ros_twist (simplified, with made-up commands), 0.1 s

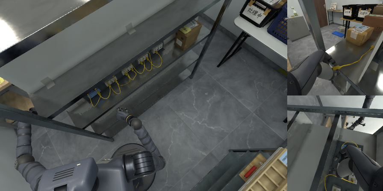R 459 -129 960, 82 -7 -57, 9 100 0, 14, tips 15 26 125, 15 67 125, 6 44 74, -10 40 66, -21 39 60. L 631 391 952, -4 -55 -84, -100 5 1, 2, tips 16 -35 124, 16 -60 125, 7 -45 63, -10 -42 56, -22 -41 51. Base. Camera 111 -299 2026, 37 -1 -93, -22 -97 -8

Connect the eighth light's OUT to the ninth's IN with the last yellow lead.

right_twist: {linear: {x: 0.000, y: 0.000, z: 0.000}, angular: {x: 0.00, y: 0.00, z: 0.00}}
right_gripper: {position: 0.014}
right_thumb: {thumb_x: 0.000, thumb_y: 0.000, thumb_z: 0.000}
right_index: {index_x: 0.000, index_y: 0.000, index_z: 0.000}
right_middle: {middle_x: 0.000, middle_y: 0.000, middle_z: 0.000}
right_ring: {ring_x: 0.000, ring_y: 0.000, ring_z: 0.000}
right_little: {little_x: 0.000, little_y: 0.000, little_z: 0.000}
left_twist: {linear: {x: -0.029, y: 0.077, z: 0.138}, angular: {x: 0.13, y: -0.02, z: 0.39}}
left_gripper: {position: 0.000}
left_thumb: {thumb_x: 0.000, thumb_y: 0.000, thumb_z: 0.000}
left_index: {index_x: 0.000, index_y: 0.000, index_z: 0.000}
left_middle: {middle_x: 0.000, middle_y: 0.000, middle_z: 0.000}
left_ring: {ring_x: 0.000, ring_y: 0.000, ring_z: 0.000}
left_little: {little_x: 0.000, little_y: 0.000, little_z: 0.000}
cmd_vel: {linear: {x: 0.000, y: 0.000}, angular: {z: 0.00}}
